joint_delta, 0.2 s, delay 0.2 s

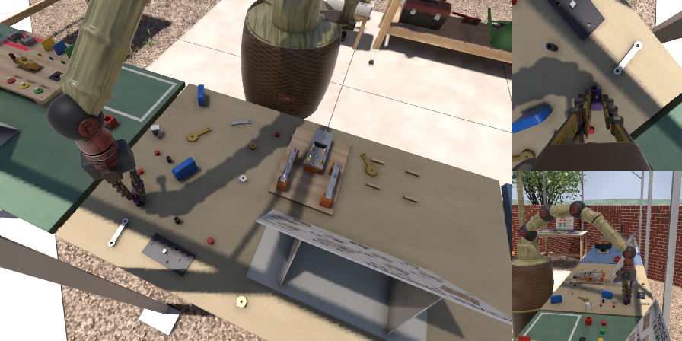R joints 34 51 22 59 0 48 -61, 645 -416 890, 0 0 -100, 45 -89 0, 19. Torso joints 315. Base. Camera 950 -89 1501, -55 -1 -83, -7 100 4

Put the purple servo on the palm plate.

R500498502503500498499490 B500500500
